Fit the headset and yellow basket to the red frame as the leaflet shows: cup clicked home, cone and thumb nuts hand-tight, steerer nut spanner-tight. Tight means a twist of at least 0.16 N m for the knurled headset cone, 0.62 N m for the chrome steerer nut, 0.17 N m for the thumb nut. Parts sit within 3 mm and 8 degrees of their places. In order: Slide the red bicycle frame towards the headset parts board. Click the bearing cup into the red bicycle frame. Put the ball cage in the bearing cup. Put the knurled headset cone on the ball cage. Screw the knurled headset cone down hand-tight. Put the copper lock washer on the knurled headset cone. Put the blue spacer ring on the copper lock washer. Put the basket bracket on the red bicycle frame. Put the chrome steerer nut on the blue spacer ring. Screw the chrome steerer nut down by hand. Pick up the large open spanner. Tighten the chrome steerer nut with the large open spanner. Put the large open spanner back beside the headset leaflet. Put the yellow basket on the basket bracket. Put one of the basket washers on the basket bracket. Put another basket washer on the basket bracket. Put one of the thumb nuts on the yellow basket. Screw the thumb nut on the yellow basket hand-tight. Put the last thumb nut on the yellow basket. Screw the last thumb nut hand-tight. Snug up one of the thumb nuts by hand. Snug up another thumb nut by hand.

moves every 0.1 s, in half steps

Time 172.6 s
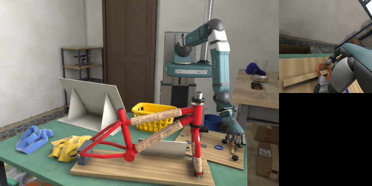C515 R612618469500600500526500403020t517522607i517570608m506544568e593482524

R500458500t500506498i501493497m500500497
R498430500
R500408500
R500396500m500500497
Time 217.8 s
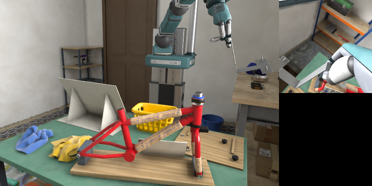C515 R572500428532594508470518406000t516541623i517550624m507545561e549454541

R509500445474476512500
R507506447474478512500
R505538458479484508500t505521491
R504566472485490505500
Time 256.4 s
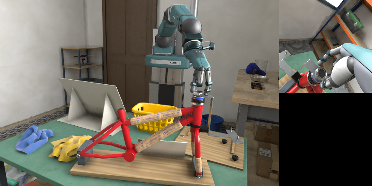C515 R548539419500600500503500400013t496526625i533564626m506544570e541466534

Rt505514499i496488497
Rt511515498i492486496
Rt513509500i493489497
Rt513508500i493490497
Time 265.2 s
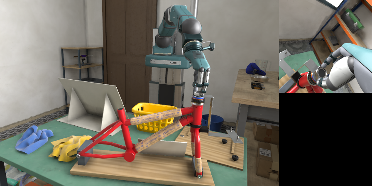C515 R548539419500600500503500400016t512524624i518566625m506544570e541467534

Rt510515496
Rt504498500i498502500
Rt502495500i500505500
Rt500495500i500505500
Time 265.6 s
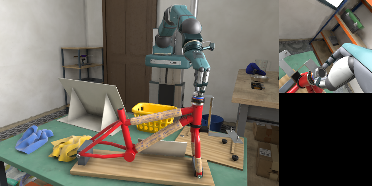C515 R548539419500600500503500400020t517521624i515569625m506544570e541467534

Rt493497500i506503500
Rt485502500i513498500
Rt481507500i518493500
Rt485510500i513491500
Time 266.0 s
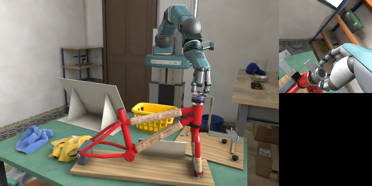C515 R548539419500600500503500400018t501523625i530567626m506544570e541467534

Rt495511500i505490499
Rt505513500i496488498
Rt511515499i492486496
R500500500t513509500i493489497
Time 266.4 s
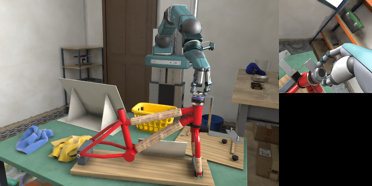C515 R548539419500600500503500400005t498531625i531559625m506544570e541467534

Rt513508499
Rt513508499i492491496
Rt513509498
Rt514510497i491491495
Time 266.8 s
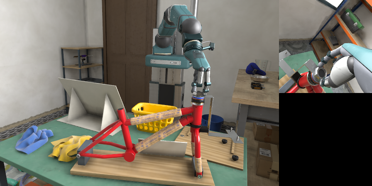C515 R548539419500600500503500400011t503527625i527562625m506544570e541467534

Rt514511496i492490495
Rt514513496i492489496
Rt513514496i494488496
Rt511515496i496487496
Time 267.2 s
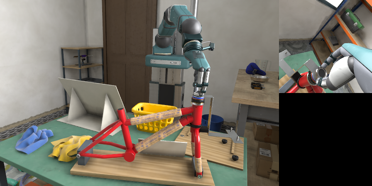C515 R548539419500600500503500400016t513524624i517566625m506544570e541467534

Rt505499500i497502500
Rt503497499i498504500
Rt501495499i499506500
Rt497497500i503504500
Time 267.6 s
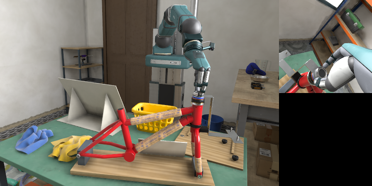C515 R548539419500600500503500400022t517520624i515570625m506544570e541467534

Rt488500500i510500500
Rt482505500i517495500
Rt482509500i516491500
Rt490510500i508491500
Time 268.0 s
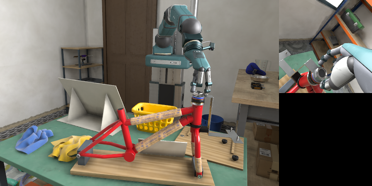C515 R548539419500600500503500400015t498525624i532565626m506544570e541467534

Rt501512500i499488498
Rt509514499i493486496
Rt511514499i492486496
Rt513508500i493490497
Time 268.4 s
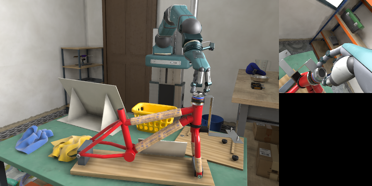C515 R548539419500600500503500400005t498531624i531559625m506544570e541467534

hold
Rt514508499i492491496
Rt514509497i491491495
Rt515510496i491490495
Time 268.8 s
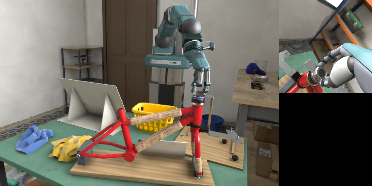C515 R548539419500600500503500400012t504527625i525563625m506544570e541467534

Rt514512496i492489495
Rt514514496i494488496
Ri496487496
Rt509515496
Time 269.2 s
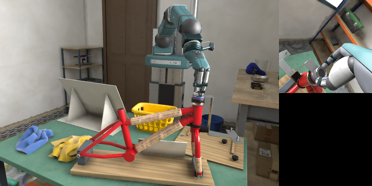C515 R548539419500600500503500400016t514524624i516566625m506544570e541467534

Rt504498500i498503500
Rt502495500i498505500
Rt499495500i500505500
Rt492498500i507502500
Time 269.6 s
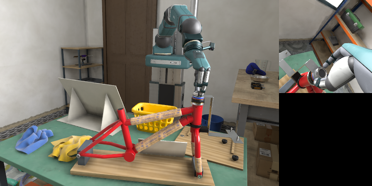C515 R548539419500600500503500400022t516520624i515570625m506544570e541467534

Rt484503500i515497500
Rt481508500i518493500
Rt486510500i512491500
Rt497511500i503490499
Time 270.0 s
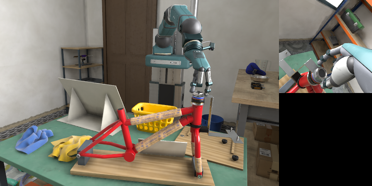C515 R548539419500600500503500400012t496527625i534563626m506544570e541467534

Rt507514499i495487497
Rt512514498i492486496
R500500500t513509500i493490497
Rt513508500i493490497
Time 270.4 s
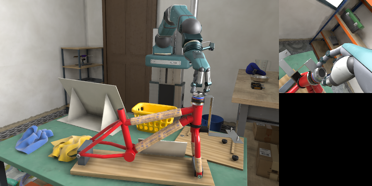C515 R548539419500600500503500400005t499531624i531559625m506544570e541467534

Rt513508499i492491496
Rt514509498i492491496
Rt514510497i491491495
Rt515511496i492490495
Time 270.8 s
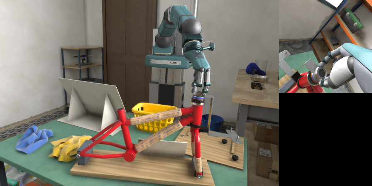C515 R548539419500600500503500400013t506526625i525564625m506544570e541467534

Rt514513496i492489496
Rt513514496i494488496
hold
Rt504499499i497502500
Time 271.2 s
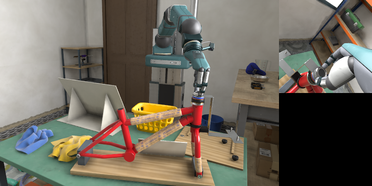C515 R548539419500600500503500400016t515524625i516566625m506544570e541467534

Rt502496499i498505500
Rt501495499i499505500
Rt495497500i504503500
Rt487501500i512499500
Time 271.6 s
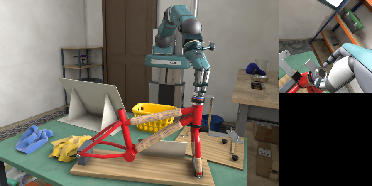C515 R548539419500600500503500400023t514519624i517571625m506544570e541467534

Rt481506500i517494500
Rt483509500i515492500
Rt493510500i507491499
Rt503513500i498488498
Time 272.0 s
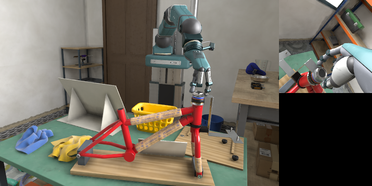C515 R548539419500600500503500400009t496528624i533562625m506544570e541467534

Rt511515499i493486496
Rt513510500i493489497
R500500500t513508500i493490497
Ri492490497
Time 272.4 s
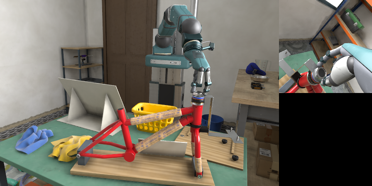C515 R548539419500600500503500400007t500530625i531560625m506544570e541467534

Rt513509498i492490496
Rt514510497i492490495
Rt515511496i492490495
Rt515512496i492489495
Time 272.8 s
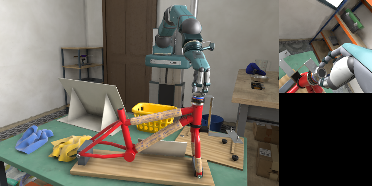C515 R548539419500600500503500400014t507525624i524564625m506544570e541467534

Rt513514496i492488496
Rt511515496
Rt506500500i496501501
Rt503497499i498504500
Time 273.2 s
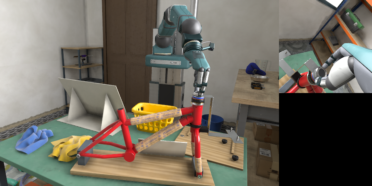C515 R548539419500600500503500400017t516523624i515567626m506544570e541467534

Rt502495500i499505500
Rt498496500i502504500
Rt490499500i509501500
Rt483504500i516496500
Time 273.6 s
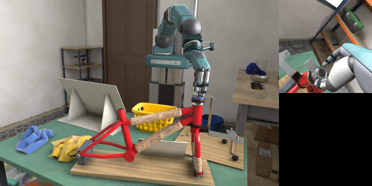C515 R548539419500600500503500400023t511520624i520571626m506544570e541467534

Rt481509500i517492500
Rt488510500i510491500
Rt499512500i501489499
Rt509514499i494486497
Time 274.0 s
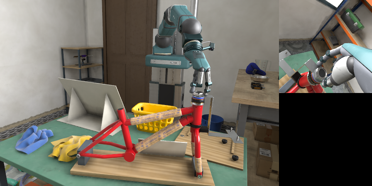C515 R548539419500600500503500400007t497530624i532560625m506544570e541467534

Rt512514499i492486496
Rt513508500i493490497
Rt513508499i493490496
Rt514508499i492490496
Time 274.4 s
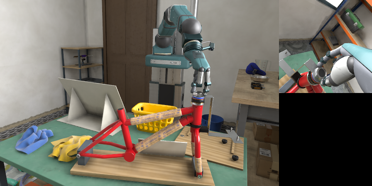C515 R548539419500600500503500400008t501529625i530560626m506544570e541467534

Rt514509497i492490495
Rt514510497i491490495
Rt515512496i492489495
Rt514513496i493488495
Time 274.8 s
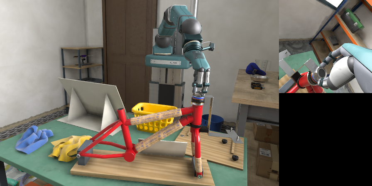C515 R548539419500600500503500400015t509525624i521565625m506544570e541467534

Rt512515496i495487496
Rt510515496
Rt504498500i497502500
Rt502495500i498505500
